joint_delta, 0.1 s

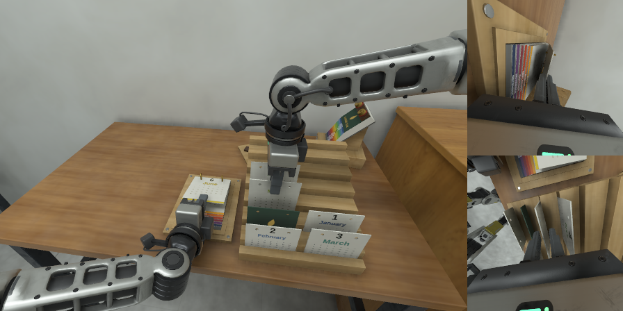R joints 119 53 -123 114 -78 75 -8, 403 -232 147, 0 0 -100, 89 -46 0, 18. L joints 62 15 -106 98 155 61 -168, 494 -88 56, 86 -46 -23, 21 -11 97, 1. Torso joints 487. Base. Head -21 37. Camera 122 -31 475, 75 -28 -60, -35 -94 0

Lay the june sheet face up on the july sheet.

R501501499504494498505482 L500500500500500500500514 B500500500 E501500
